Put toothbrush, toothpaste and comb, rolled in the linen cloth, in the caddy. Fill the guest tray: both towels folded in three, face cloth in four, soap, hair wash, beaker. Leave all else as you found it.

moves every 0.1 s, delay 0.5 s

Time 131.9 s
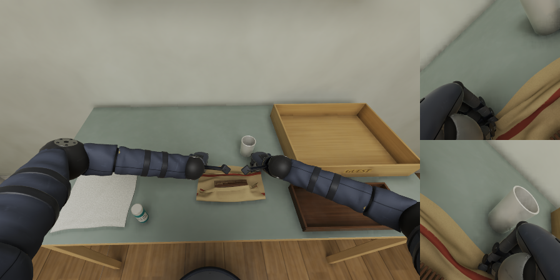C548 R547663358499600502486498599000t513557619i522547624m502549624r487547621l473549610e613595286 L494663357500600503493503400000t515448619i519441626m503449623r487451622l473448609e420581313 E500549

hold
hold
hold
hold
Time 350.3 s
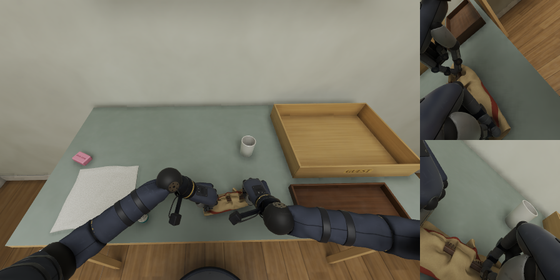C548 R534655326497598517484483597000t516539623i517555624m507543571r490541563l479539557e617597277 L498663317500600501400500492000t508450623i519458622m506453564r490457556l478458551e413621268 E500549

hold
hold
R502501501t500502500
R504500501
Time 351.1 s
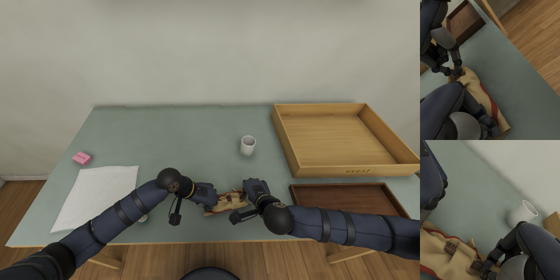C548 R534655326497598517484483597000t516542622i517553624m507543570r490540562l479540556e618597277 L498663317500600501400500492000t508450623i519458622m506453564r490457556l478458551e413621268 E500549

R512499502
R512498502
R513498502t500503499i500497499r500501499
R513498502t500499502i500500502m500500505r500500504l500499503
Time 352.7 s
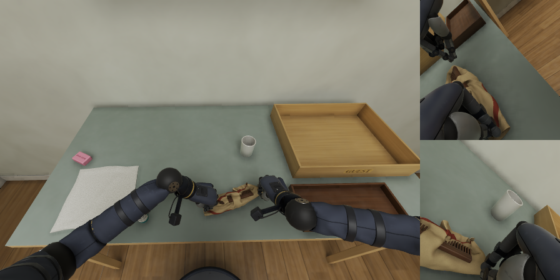C548 R548654328497598517484483597000t514542624i517551625m507543571r490540562l479540556e627587271 L498663317500600501400500492000t508450623i519458622m506453564r490457556l478458551e413621268 E500549

Rt503515494i502485493m500500497
Rt503516494i502484493m500501498r500501499l500501499
Rt504521491i502479490r499502499
Rt504519492i498482491m500501499
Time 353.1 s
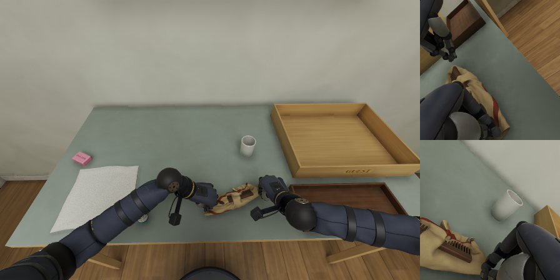C548 R548654328497598517484483597000t513542624i517550625m507544567r490540559l479540553e627587271 L498663317500600501400500492000t508450623i519458622m506453564r490457556l478458551e413621268 E500549

hold
Rl500500499
hold
hold
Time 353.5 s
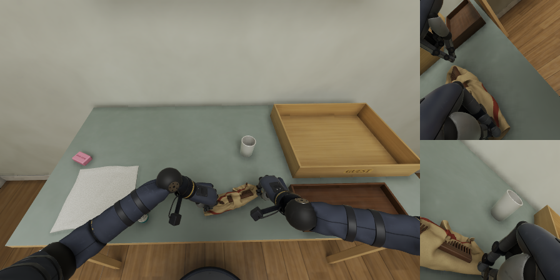C548 R548654328497598517484483597000t512546623i522546624m507544564r490541557l478541552e627587271 L498663317500600501400500492000t508450623i519458622m506453564r490457556l478458551e413621268 E500549

Rr500500499
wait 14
R495496499503498500500
R491493497506495501500
R489491496507494501500
R490492497506495501500
R494495498504497501500
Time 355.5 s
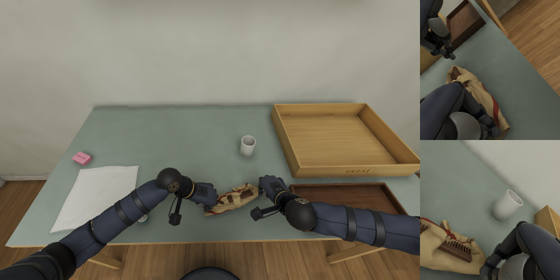C548 R548654328497598517484483597000t508549621i518543623m507545563r490543556l478542551e627587271 L498663317500600501400500492000t508450623i519458622m506453564r490457556l478458551e413621268 E500549

hold
hold
hold
Ri502490495
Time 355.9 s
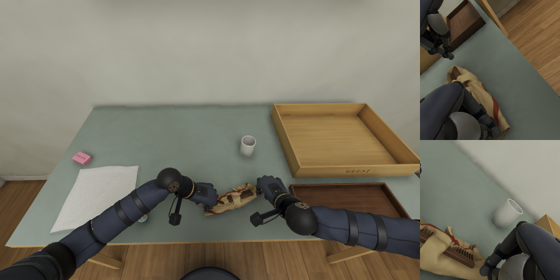C548 R544650327495597525478475594000t508549621i518543623m507545563r490543556l478542551e627588270 L498663317500600501400500492000t508450623i519458622m506453564r490457556l478458551e413621268 E500549

Rt508507498i501497499m500499503
Rt503486504i499520505m499497520r500500501l500500501
Rt505464506i500545505m498515549r500499504l501499502
Rt502453504i503555501m499553557r500498507l501498505
Rt505454499i505543497m501556539r500498508l501497506
Rt504470496i505521496m502540512l501499506
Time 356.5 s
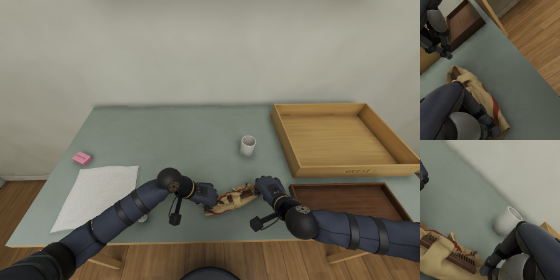C548 R543650327493596527477472593000t508549621i518544623m507545563r490543556l478542551e627588270 L498663317500600501400500492000t508450623i519458622m506453564r490457556l478458551e413621268 E500549

Rt504484497i503511497m501519500r500499503
Rt501493498m500511500r500500502l500500502
Rl500500501
R499500500t500502501i500498501m500500499
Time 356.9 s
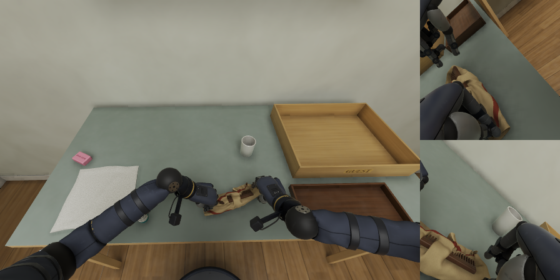C548 R543650327493596527477472593056t511511627i519590628m505574622r490541561l478540554e627588270 L498663317500600501400500492000t508450623i519458622m506453564r490457556l478458551e413621268 E500549

R499501500500499500500m500498500
R498501500m500498500
R498501500501499501500t500506500i500495500m500494500
R497502500503498501500t500509500i500492500m500492500
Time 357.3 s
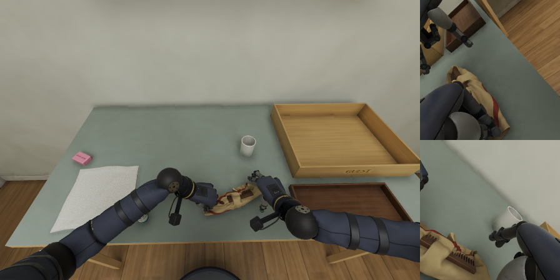C548 R543650327493596527477472593096t515488623i523605624m506605626r490540566l479539559e627588270 L498663317500600501400500492000t508450623i519458622m506453564r490457556l478458551e413621268 E500549

R496502500503497501500t500512501i501488500m500488500
R495502500503497501500t500509501i501488500m500488500
R496502500503498501500i500488500m500488500
R496502500503498501500t500502498i500488500m500488500
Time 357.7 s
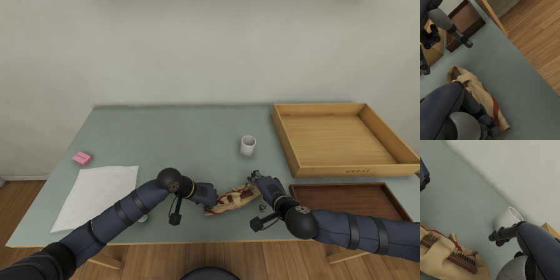C548 R542650327493596527476472593096t515491624i523603625m506603625r490540566l479539559e627588270 L498663317500600501400500492000t508450623i519458622m506453564r490457556l478458551e413621268 E500549

R496501500503497501500t500507499i500488500m500488500
R496501500t500510500i500488500m500488500
R497501500502498500500t500511500i500495500m500495500
Rt500511500i500495500m500495500
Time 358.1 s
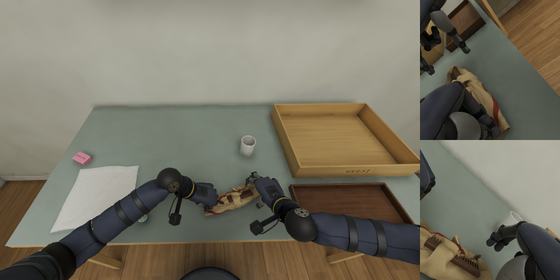C548 R541651327490595531473467591070t515504626i524588625m506589625r490540566l479539559e627589269 L498663317500600501400500492000t508450623i519458622m506453564r490457556l478458551e413621268 E500549

Rt500511500m500497500
Rt500502499i500496499m500497499
Rt500501500i500499500m500498500
Rt500503500i500498500
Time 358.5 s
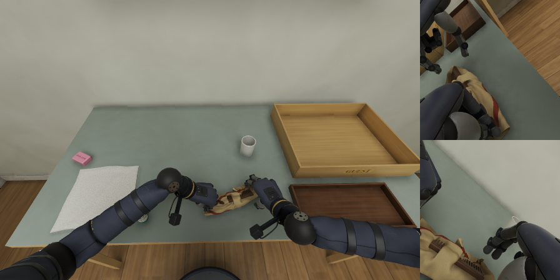C548 R539651327488593534470464588047t515511625i524573626m506574625r490540566l479539559e626590268 L498663317500600501400500492000t508450623i519458622m506453564r490457556l478458551e413621268 E500549

Rt501512498i499495499m500495499r500500498l500500498
Rt500502500i500499500m500499500r500500499l501500500
Rt500499500i500502500m500501500r500500501
Rt499496501r500500501l500500501
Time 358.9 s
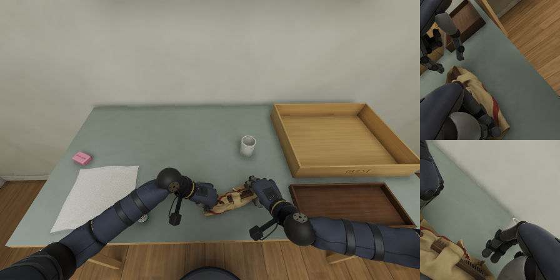C548 R539651327488593535469463588035t515520624i524569625m506570625r490540566l479539559e626590268 L498663317500600501400500492000t508450623i519458622m506453564r490457556l478458551e413621268 E500549

hold
hold
hold
hold
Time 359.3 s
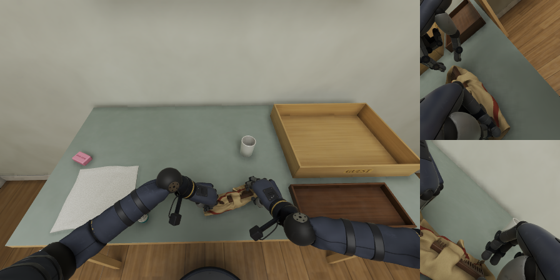C548 R539651327488593535469463588028t515525624i524568625m506568625r490540566l479539559e626590268 L498663317500600501400500492000t508450623i519458622m506453564r490457556l478458551e413621268 E500549

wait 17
R499502501
R499504502
R498507503
R497508503
R497509503
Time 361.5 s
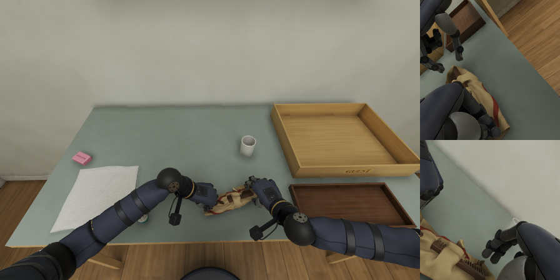C548 R539651327488593535469463588031t515524624i524569625m506570625r490540566l478539559e626590268 L498663317500600501400500492000t508450623i519458622m506453564r490457556l478458551e413621268 E500549

R497508503
R497506503
R499505502
hold
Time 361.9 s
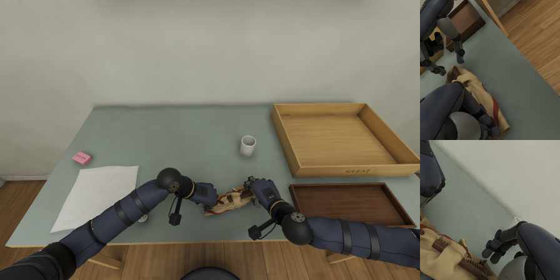C548 R538654328488593535469463588031t515524624i524569625m506570625r490540566l478539559e625592268 L498663317500600501400500492000t508450623i519458622m506453564r490457556l478458551e413621268 E500549

hold
hold
Rt500503500i500497500m500497500
Rt501507499i500498500m500498500
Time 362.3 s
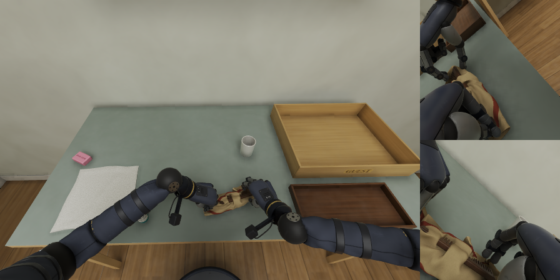C548 R537657329488593535469463588031t515524624i524569625m506570625r490540566l478539559e624594269 L498663317500600501400500492000t508450623i519458622m506453564r490457556l478458551e413621268 E500549

Rt502516496i499494499m500494498r500500497l501501498
Rt502523493i499490497m500490496
Rt502518495i499491498m500491497r500500497l501501497
Rt501513495i499492498m500493498r500500497
Rt500501500i500498500m500498500r500500497l500500498
R500501500i500497500m500497500r500500497l500500498
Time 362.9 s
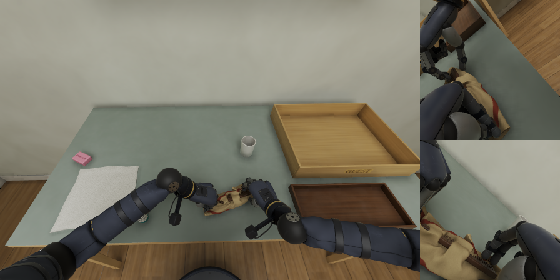C548 R537657329488593535469463588025t515528624i524567625m506567625r490540566l478539559e624594269 L498663317500600501400500492000t508450623i519458622m506453564r490457556l478458551e413621268 E500549

Rt500502500r500501498l500500498
Ri500496499m500497500
Rt499498502i500499500m500499501r500501500
Rt499495503i500500501m500500501r500500501l500500501
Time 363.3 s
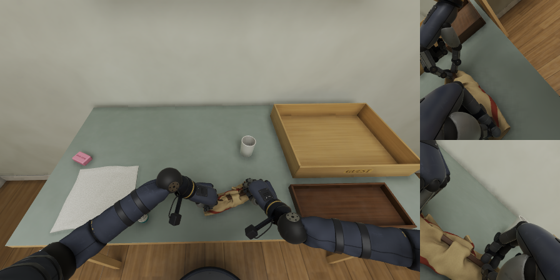C548 R537656329488593535469463588000t517545619i523560624m506560623r490540562l479540556e624594269 L498663317500600501400500492000t508450623i519458622m506453564r490457556l478458551e413621268 E500549

Rr500500502l500500502
Rt500499500i500499500m500499500r500500502
Rt501502500m500498500r500500502
Rl501499501
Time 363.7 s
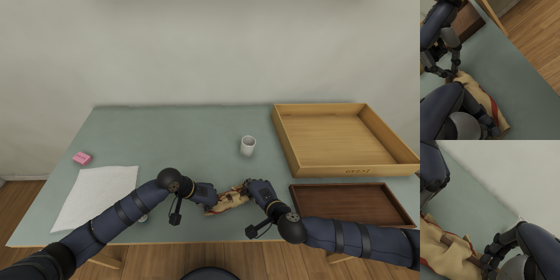C548 R537656329488593535470463588000t516545620i523559624m506559624r490541560l479540554e624594269 L498663317500600501400500492000t508450623i519458622m506453564r490457556l478458551e413621268 E500549

Rt500501500i500498500m500498500
hold
Rm500497499
Ri500498499
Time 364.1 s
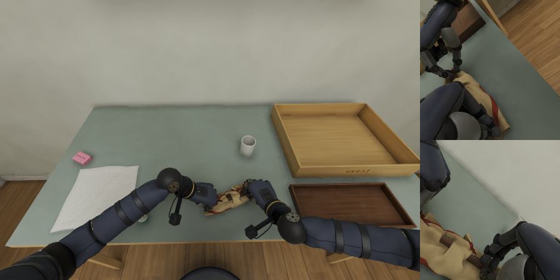C548 R537656329488593535469463588003t516541622i523559625m506559624r490541562l478540556e624594269 L498663317500600501400500492000t508450623i519458622m506453564r490457556l478458551e413621268 E500549

Rt500502499
R501501501
R502501501
R503501502t500502500
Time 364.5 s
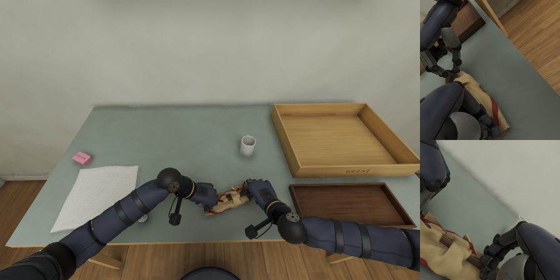C548 R537656329488593535469463588003t516541623i523558625m506559625r490541563l479539557e624594269 L498663317500600501400500492000t508450623i519458622m506453564r490457556l478458551e413621268 E500549

R504500502e502496502
R504500502e503495502
R504500502
R504500502
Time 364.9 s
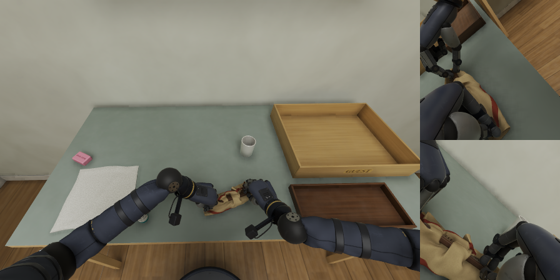C548 R537656329488593535469463588002t516541622i524558624m507558625r490541563l479539557e624594269 L498663317500600501400500492000t508450623i519458622m506453564r490457556l478458551e413621268 E500549

R505500502
R504500501i500499500
R504500502
R504501502i500499500
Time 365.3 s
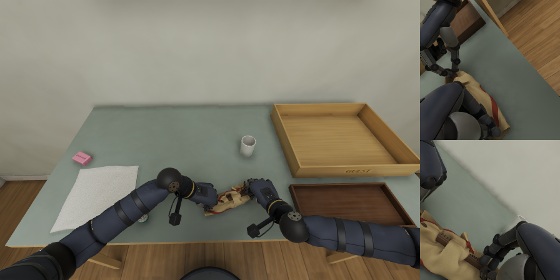C548 R539656330488593535469463588000t516542623i523557624m506558624r490541563l479539557e625592269 L498663317500600501400500492000t508450623i519458622m506453564r490457556l478458551e413621268 E500549

R505501502m500499500
R505500501
R504500501
R503500501i500499500m500499500
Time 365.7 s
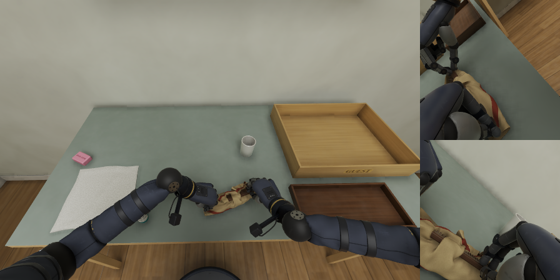C548 R540656330488593535469463588000t516543622i524557624m506557624r490541563l479539557e625591269 L498663317500600501400500492000t508450623i519458622m506453564r490457556l478458551e413621268 E500549

R504499502
R504499502
R504499501t500501500i499499500m500499500
R504500501t500502499i499498499m500498499
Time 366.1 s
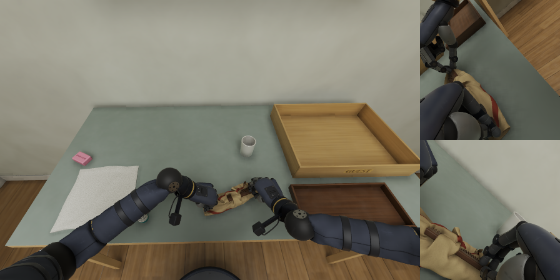C548 R542656331488593535469463588000t516543622i524556624m506556624r490541563l479539557e626590268 L498663317500600501400500492000t508450623i519458622m506453564r490457556l478458551e413621268 E500549

R504500501t500504499
R503500501t499499502i501498501m500497501r500500503l500500503
R502500501t499498502i501499501
Rt500499502i501498501m500497501
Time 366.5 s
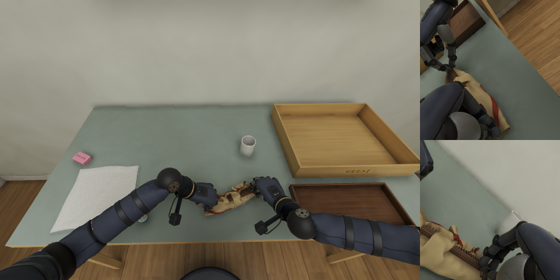C548 R544656331488593535469463588000t516543622i523556624m506556624r490541563l479539557e627589267 L498663317500600501400500492000t508450623i519458622m506453564r490457556l478458551e413621268 E500549

Rt501505498i499498499m499498499
Ri499498499r500500499l500500499
Rt500507498i499496499m500497499r500500498l500500498
Rm500497499
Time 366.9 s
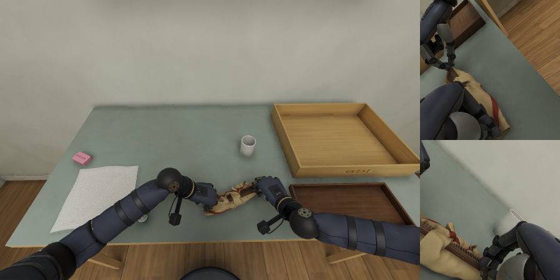C548 R545656332488593535469463588000t515542624i524554625m507553625r490541565l479539559e628588267 L498663317500600501400500492000t508450623i519458622m506453564r490457556l478458551e413621268 E500549

hold
hold
hold
Rr500500499
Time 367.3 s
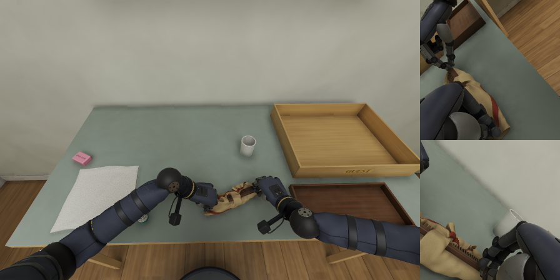C548 R545656332488593535469463588000t515544623i523554625m506553625r490541565l478539558e628588267 L498663317500600501400500492000t508450623i519458622m506453564r490457556l478458551e413621268 E500549

hold
hold
hold
hold
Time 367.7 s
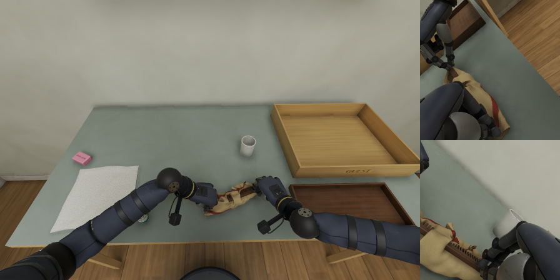C548 R545656332488593535469463588000t515544624i524553625m506552625r490541563l478539557e628588267 L498663317500600501400500492000t508450623i519458622m506453564r490457556l478458551e413621268 E500549

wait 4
R500499500
R499496500t500502499i499499499m500499499r500500501
R499494500t500492500i500506500m500507500r500500502l501500501
R497492499t500494500i500503500m500504500l500500502
R493493498499499500500t500486500i501510500m500511500r500500502l500500502
R488495496497499499500t500487500i500510500m500510500
R481496494495499498500
R475497493493499498500e488509518
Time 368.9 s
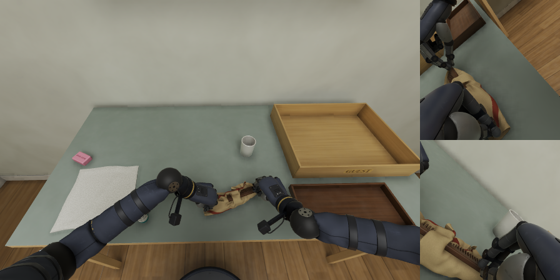C548 R545655332488593535470463588000t515544624i523553625m506553625r490541563l478539557e628587267 L498663317500600501400500492000t508450623i519459622m506453564r490457556l478458551e413621268 E500549

R479499495494499498500e489507518
R486501497495499498500
R492504499497499499500
R496506500 L499503500
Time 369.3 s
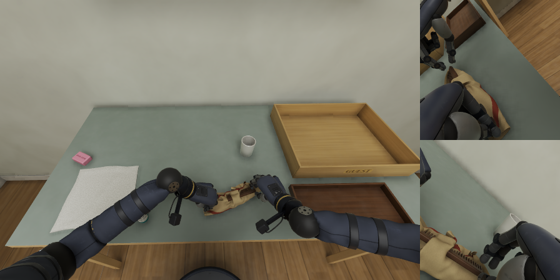C548 R542652331488594533469465588016t515532624i524562625m506563625r490540565l478539559e628588268 L498663317500600501400500492000t508450623i519459622m506453564r490457556l478458551e413621268 E500549

R499508501
R499508502 L499504501
R499507503
R500505503
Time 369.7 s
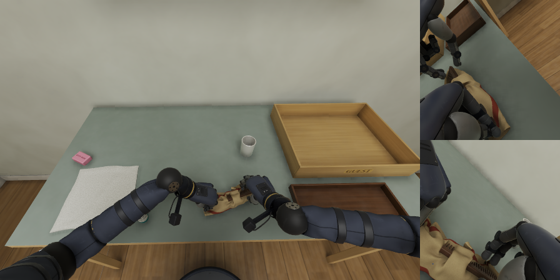C548 R534651328491596525466473590025t515527624i523566625m506567625r490541566l478539560e623591275 L498663317500600501400500492000t508450623i519459622m506453564r490457556l478458551e414621268 E500549

R500503501
L500504500
hold
R500500501
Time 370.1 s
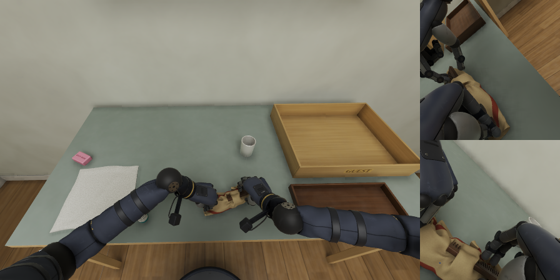C548 R533655328491597524466474590025t515527624i523567625m506567625r490541566l478539560e621593276 L498663317500600501400500492000t508450623i519459622m506453564r490457556l478458551e413621268 E500549

Rt500500501
hold
hold
R500501502
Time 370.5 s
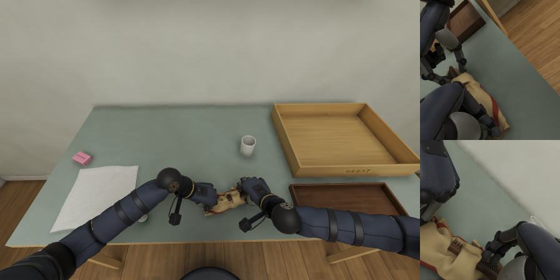C548 R533656329491597524466474590025t515527624i523566625m506567625r490541566l478539560e621593275 L498663317500600501400500492000t508450623i519459622m506453564r490457556l478458551e414621268 E500549

hold
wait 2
Rt500506499i500499500m500499500
Rt501514496i499495498m500495498r500500498l501500498
Rt502521493i499491497m500491497r500500497
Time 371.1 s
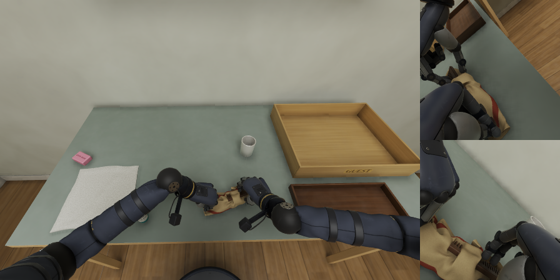C548 R533656329491597524466474590025t515527625i523566625m506567625r490541566l478539560e621593276 L498663317500600501400500492000t508450623i519459622m506453564r490457556l478458551e414621268 E500549

Rt502518494i499491498m500491497l501500497
Rt502515494i499492498m500492497r500500497
Rt501511496r500500497l500500498
Rt501513494i499492497m499490496l500500498
Rt501514494i499491497m499489496r499501497l500500498
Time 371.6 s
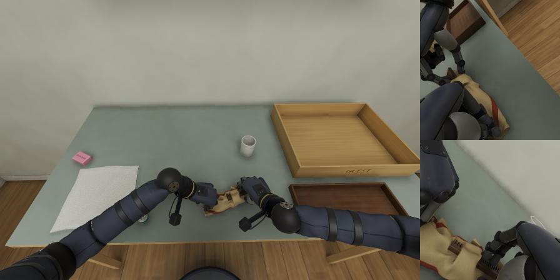C548 R533656329491597524466474590018t515532624i523565625m506565625r490541565l479539559e621593276 L498663317500600501400500492000t508450623i519459622m506453564r490457556l478458551e414621268 E500549

Rt502515493i499489497m499488495l500501498
Rt502517492m500487494
Rt502518492i499488496m500486494r500501499l500501499
Rt503519490i498487495m499486493r500501499l500501499
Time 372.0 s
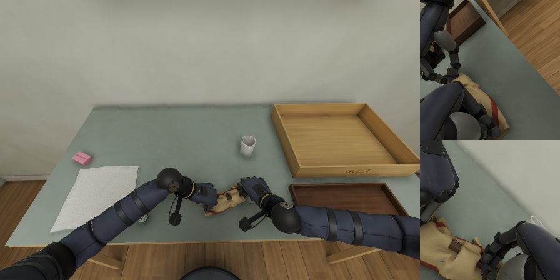C548 R533656329491597524466474590000t517545620i522559624m506561624r491540561l479539556e621593276 L498663317500600501400500492000t508450623i519459622m506453564r490457556l478458551e414621268 E500549

hold
Rt503520489i498486494m499484491r500501499
Rt503521488m500484492l500500499
Rt503522488i498485494
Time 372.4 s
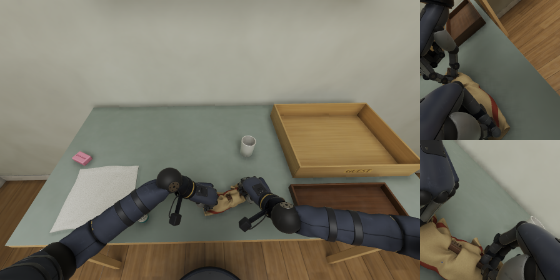C548 R533656329491597524466474590000t516546620i523558624m506561625r490541559l478540554e621593276 L498663317500600501400500492000t508450623i519459622m506453564r490457556l478458551e414621268 E500549

Rt503523487m499483491r500500499
R504500501
R510500504t504524486i498484493m498482490l501501499
R518499507t504525485m497481489
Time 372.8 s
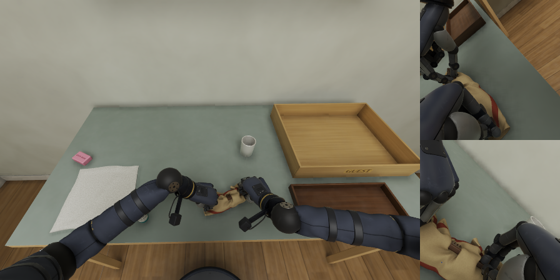C548 R533656329491597524466474590000t516546620i522558624m506561625r490542558l478541553e621593276 L498663317500600501400500492000t508450623i519459622m506453564r490457556l478458551e414621268 E500549

R528498510
R536497513
R541495516 L498504500
R540494516e516473489
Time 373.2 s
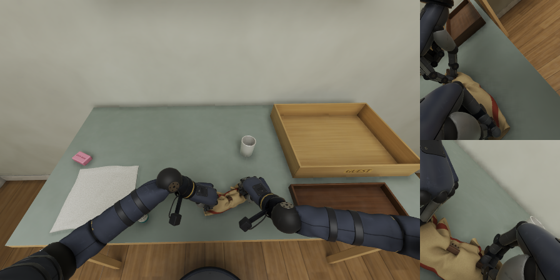C548 R534656329491597524466474590000t516546620i522558624m508561626r490542557l478541552e622593275 L498663317500600501400500492000t508450623i519459622m506453564r490457556l478458551e414621268 E500549

R539495516i497487494m494480488r500501499e514474490
R530496512
R514498506 Lt507506502i498491503m500503500r500501501l501501501
Rt506525485i498487494m499482489 Lt507508502m500503504r500502504l501502504
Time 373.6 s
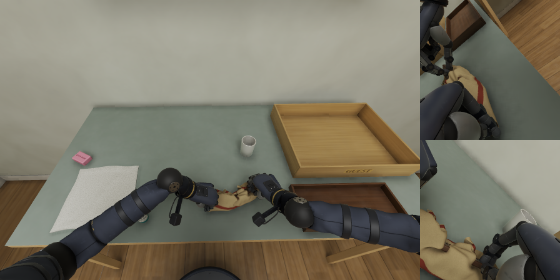C548 R546655334491597524466474590000t517547620i523557624m511561626r490542557l478542551e629583270 L498663317500600501400500492000t508449622i519459622m506453564r490457556l478458551e414621268 E500549

Lm500503506r500502506l501502506
Lt509489495i502511495m500502504r500501504l500501503
R500500500m505484492 Lt509487494i502512494m501500500r500499499l500499499
Lt509487495m501500497r500500497l500499498
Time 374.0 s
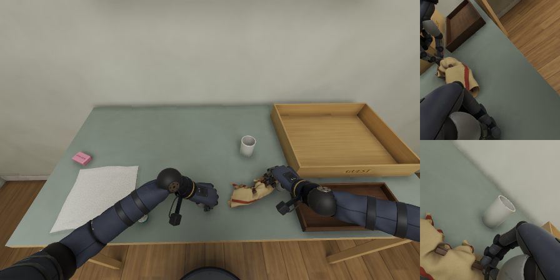C548 R560653339490597524466474590000t514547620i522555623m505560625r490543556l478542551e633576267 L498664317500600501400500492000t508449622i519458622m506453564r490457556l478458551e413621268 E500549

Lr500499497l501499498
Lm500500497r500499497l500499498
hold
Ll500499498
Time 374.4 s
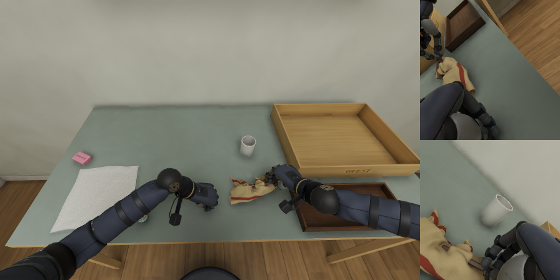C548 R560653340490597524466474590000t513546620i521554622m500558624r490543556l478542551e633576267 L498664317500600501400500492000t508449621i518459622m506456568r490459561l479460556e413621268 E500549

Lm500500498r500499499
hold
hold
Li501508496m500501498
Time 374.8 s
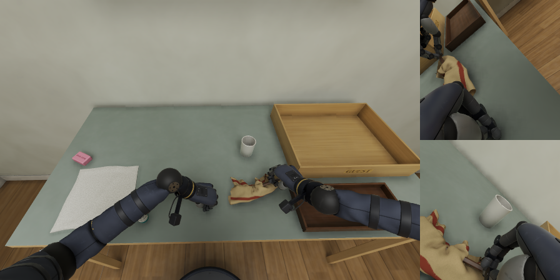C548 R561653340490597524466474590000t513545621i521553622m507556623r490543556l478542551e633576267 L498664317500600501400500492000t508448621i519461621m507455566r490458557l478459553e413621268 E500549

hold
hold
Lt507508504i498489504m500502502r500501502l501501502
Lm500502505r500502505l501502504
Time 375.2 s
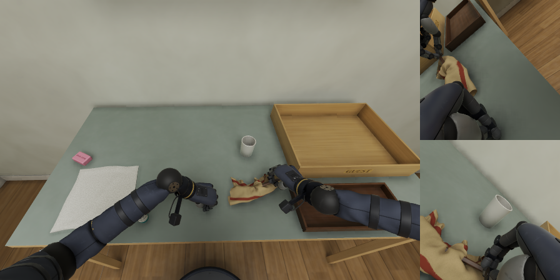C548 R561652340490597524466474590000t513545621i521553622m507556623r490543556l478542551e633576267 L498664317500600501400500492000t508448621i519461621m506454564r490457556l478458551e413621268 E500549

Lm500502507r500502506l501502506
Lt509487495i502512494m500501502r500501502l500501502
Lm500500499r500499498l500499498
Lt509488495i502510495m500500497r500500497l500500498
